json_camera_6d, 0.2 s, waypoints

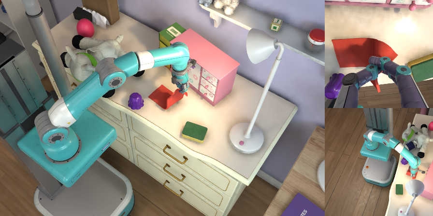R 78 -83 1435, 8 51 86, 74 55 -39, 0, tips 0 3 116, 10 -8 116, -10 5 122. Camera 2062, -1 -56 -83
{"arm": {"position": [0.078, -0.083, 1.435], "rotation": [0.670, -0.665, 0.329, 0.738, 0.549, -0.393], "gripper": 0.000, "thumb": [0.000, 0.003, 0.116], "index": [0.010, -0.008, 0.116], "middle": [-0.010, 0.005, 0.122]}}

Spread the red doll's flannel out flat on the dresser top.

{"arm": {"position": [0.100, -0.051, 1.454], "rotation": [0.578, -0.762, 0.290, 0.803, 0.470, -0.367], "gripper": 0.001, "thumb": [0.000, 0.021, 0.102], "index": [0.010, -0.017, 0.110], "middle": [-0.010, -0.018, 0.107]}}
